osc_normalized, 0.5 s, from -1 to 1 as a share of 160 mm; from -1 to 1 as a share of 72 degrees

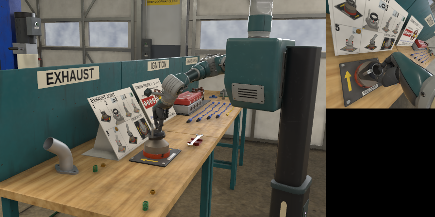R 478 -19 144, 0 0 -100, 87 -49 0, 7, tips 15 31 124, 15 63 125, 6 44 74, -10 41 65, -22 39 60. Base. Camera -317 1002 491, 59 -78 -20, -80 -61 2

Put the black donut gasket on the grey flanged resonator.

[-0.002, 0.008, -0.070, 0.000, 0.000, 0.000, 0.84, 0.000, 0.000, 0.000, 0.000, 0.000, 0.000, 0.000, 0.000, 0.000, 0.000, 0.000, 0.000, 0.000, 0.000, 0.000, 0.000, 0.000, 0.000]
